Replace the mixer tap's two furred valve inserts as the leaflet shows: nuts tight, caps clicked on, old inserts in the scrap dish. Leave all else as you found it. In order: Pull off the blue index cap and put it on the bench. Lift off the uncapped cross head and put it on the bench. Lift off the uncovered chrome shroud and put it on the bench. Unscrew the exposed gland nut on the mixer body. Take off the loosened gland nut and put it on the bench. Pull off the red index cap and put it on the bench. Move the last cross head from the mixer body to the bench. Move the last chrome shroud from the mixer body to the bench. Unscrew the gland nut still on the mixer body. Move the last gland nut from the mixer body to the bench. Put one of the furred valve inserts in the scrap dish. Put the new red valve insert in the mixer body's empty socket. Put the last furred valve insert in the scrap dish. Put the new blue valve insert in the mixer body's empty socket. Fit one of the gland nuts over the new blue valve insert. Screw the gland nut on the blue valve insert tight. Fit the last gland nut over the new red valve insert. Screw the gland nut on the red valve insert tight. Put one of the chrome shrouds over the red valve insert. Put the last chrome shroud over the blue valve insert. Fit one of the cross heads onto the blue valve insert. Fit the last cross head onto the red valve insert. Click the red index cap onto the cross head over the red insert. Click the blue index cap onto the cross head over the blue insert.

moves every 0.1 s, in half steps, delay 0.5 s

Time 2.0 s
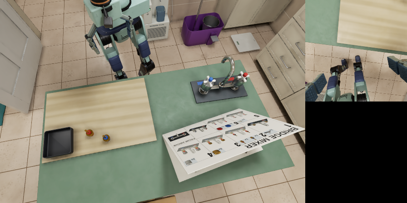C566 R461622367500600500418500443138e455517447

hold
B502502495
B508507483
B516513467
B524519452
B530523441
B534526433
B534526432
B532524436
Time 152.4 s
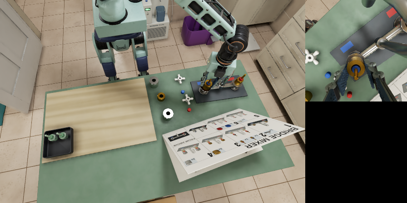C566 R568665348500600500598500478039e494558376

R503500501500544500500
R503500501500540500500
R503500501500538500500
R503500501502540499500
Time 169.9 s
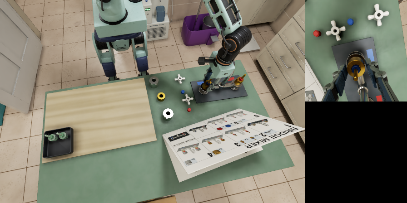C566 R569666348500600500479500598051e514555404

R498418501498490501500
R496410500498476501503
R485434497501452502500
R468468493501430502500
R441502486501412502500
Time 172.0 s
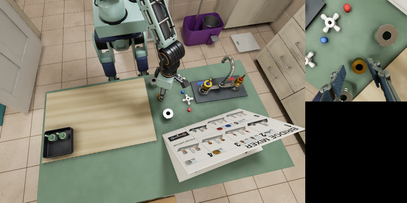C566 R513672337500600500474500403054e473538383

R499516503
R499530505500502500500
R498532504
R498524501
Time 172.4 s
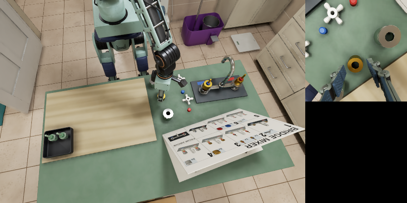C566 R512673337500600500480500402054e472539382

R500514500
hold
hold
R500498500500500500475
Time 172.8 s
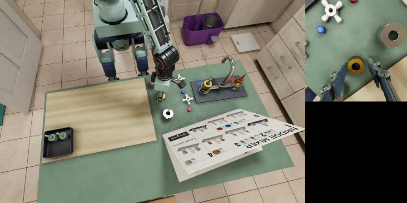C566 R512678337500600500479500402054e474541380

hold
R500500500
hold
hold
hold
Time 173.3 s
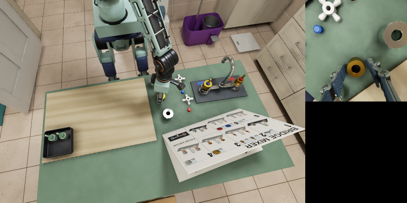C566 R512680337500600500479500402054e474542380

hold
hold
R500476500500498500500
R503448501500490500500
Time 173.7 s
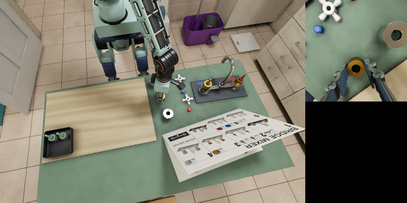C566 R512680337500600500479500402039e474542380

R516430500500462500500
R534424499501434502500
R561422494501414502500
R585424494500406500500
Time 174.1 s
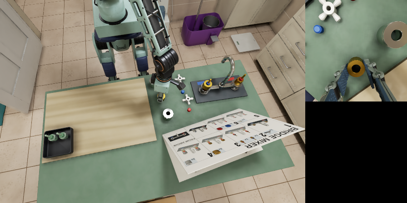C566 R512678337500600500480500402039e474541380

R591428493500404500500
R588430495500408500500
R570444496500426500500
R552460498499446498500
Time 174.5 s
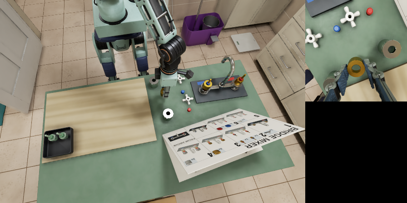C566 R519662337500600500524500403039e470536384

R525482499501472497500
R506494499500492500500
R500500500500500500500
R500500500
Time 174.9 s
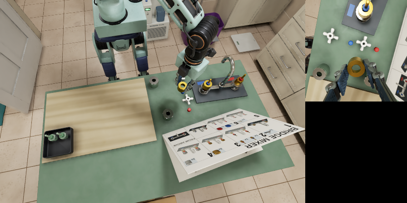C566 R538647336499600500579501438039e473539382

hold
B500504500
B500511500
R503500501 B500518500
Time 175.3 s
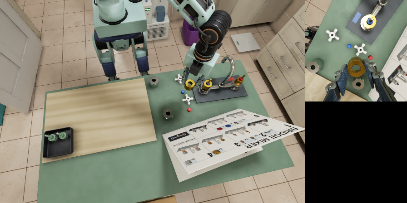C566 R541644336500600500586500448039e474540381

B500524500
B500529500
B500532500
B500533500
B500531500
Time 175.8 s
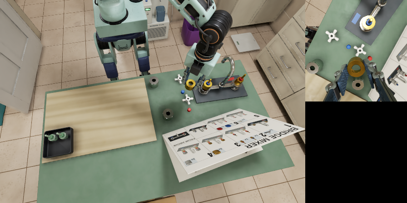C566 R543644336500600500586500448039e478540382

B500529500
B500524500
B500519500
B500512500
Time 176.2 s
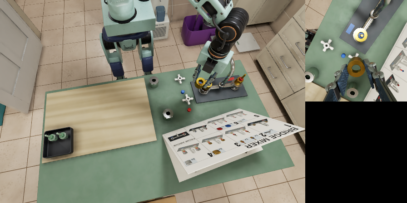C566 R556644339500600500586500448039e491540385

B500505500
hold
hold
R521500485500482500500
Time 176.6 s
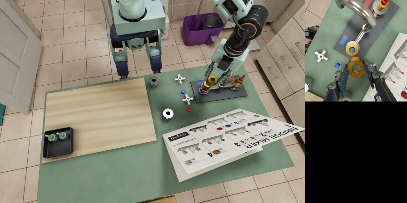C566 R568644342500600500586500448039e502540387

R548500467500462500500
R580504458500442500500
R602504461500426500500
R614502493500420500500
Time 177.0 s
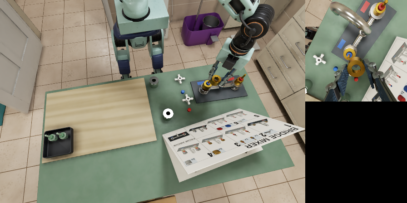C566 R570644342500600500586500448039e503540387

R612504529497420499500
R592502567496418498500
R572500592499420498500
R545500585499436498500
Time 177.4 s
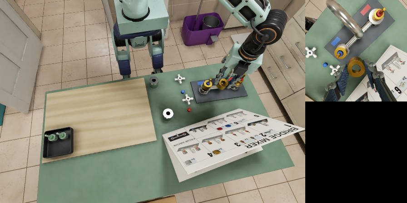C566 R583645335500600501598501480039e513554379

R525500562499456498500
R510500533502476499500
R502498511
hold
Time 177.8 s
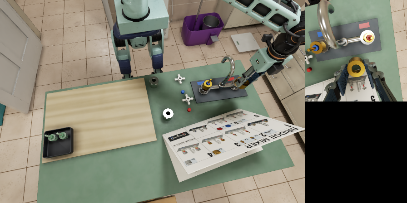C566 R604645344499600500592501540039e527562382

hold
R504526500500492500500
R509552499500482500500
R506566499500478500500
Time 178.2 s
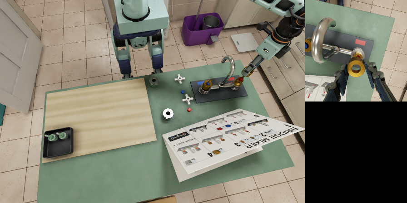C566 R609645355500600499577501564039e527560384

R502562499500478500500
R498550501500484500500
R500538500499488498500
R500526500499492498500
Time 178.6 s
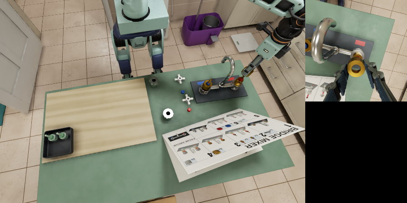C566 R610649355500600500574500567039e528563382

R500520500500494500500
R500512500
hold
hold
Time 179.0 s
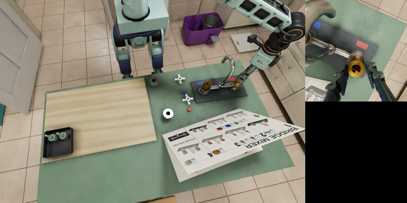C566 R610662355499600500564500577039e530568380

R500506500500536500500
R500506500500572500500
R500506500500596500500
R500506500500610500500
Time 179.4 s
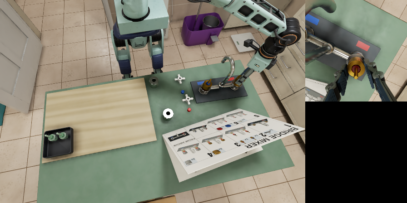C566 R610664355500600500561500579039e530569380

R500506500500616500500
R500506500500616500500
R500506500500614500500
R500506500500616500500
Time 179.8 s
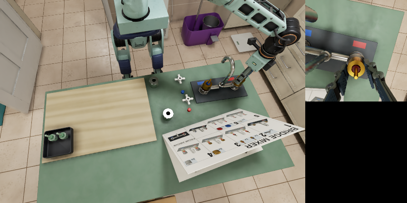C566 R610665355500600500589500546039e531568382

R500506500500616500500
R500506500500614500500
R500506500500618500500
R500506500500616500500
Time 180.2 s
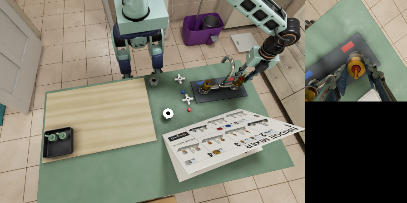C566 R610665355500600500593500463039e534565386

R500506500500616500500
R500504500500618500500
R500504500500616500500
R500504500500616500500
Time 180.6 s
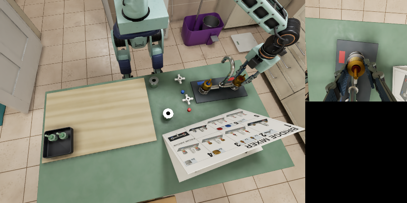C566 R610665355500600500532500405039e536563390

R500504500500616500500
R500504500500616500500
R500504500500616500500
R501504502500616500500
